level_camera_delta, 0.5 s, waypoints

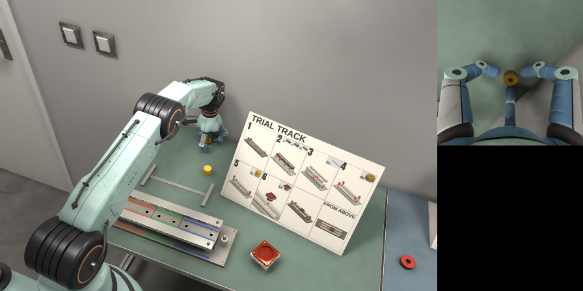R 20 1010 1000, 0 100 0, 35 0 94, 40, tips 0 -28 133, 24 14 132, -24 14 132. Base. Camera 1011, 4 71 70, 100 -6 0

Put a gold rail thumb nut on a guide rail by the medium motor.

R500502500500500500501t500500499i501500500m500500500 B500500500
